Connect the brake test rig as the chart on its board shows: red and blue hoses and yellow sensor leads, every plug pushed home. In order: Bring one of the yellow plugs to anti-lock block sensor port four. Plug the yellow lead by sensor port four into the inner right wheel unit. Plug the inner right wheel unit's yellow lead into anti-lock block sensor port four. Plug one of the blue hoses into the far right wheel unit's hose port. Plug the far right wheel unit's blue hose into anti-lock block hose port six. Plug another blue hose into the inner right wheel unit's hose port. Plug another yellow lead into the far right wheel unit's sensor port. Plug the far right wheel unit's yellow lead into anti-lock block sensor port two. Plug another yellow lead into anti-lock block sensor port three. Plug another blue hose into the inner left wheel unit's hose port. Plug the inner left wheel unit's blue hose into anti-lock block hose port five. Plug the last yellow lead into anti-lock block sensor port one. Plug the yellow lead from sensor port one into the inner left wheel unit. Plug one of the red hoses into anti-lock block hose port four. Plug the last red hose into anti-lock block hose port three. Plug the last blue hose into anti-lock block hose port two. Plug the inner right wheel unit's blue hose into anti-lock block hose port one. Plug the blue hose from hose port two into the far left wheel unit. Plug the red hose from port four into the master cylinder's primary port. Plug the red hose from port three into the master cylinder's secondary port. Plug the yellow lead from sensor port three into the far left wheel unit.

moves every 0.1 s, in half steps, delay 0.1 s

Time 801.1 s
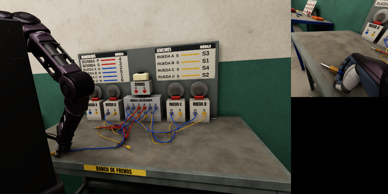C513 R386605431456589490481501598003t514528589i515552590m506536560r492534554l482533548e443516385

R498496500t500495501i499503501m500500502r500500502
Rt500495502i499504502m500500503
Rt500498501l500500501
hold
Ri500500499
Ri500499499
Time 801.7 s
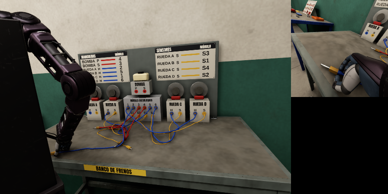C513 R386605431456589490481501598008t515525591i515554591m506536562r492534555l482533550e444516385

hold
R498502500
hold
R496504500
hold
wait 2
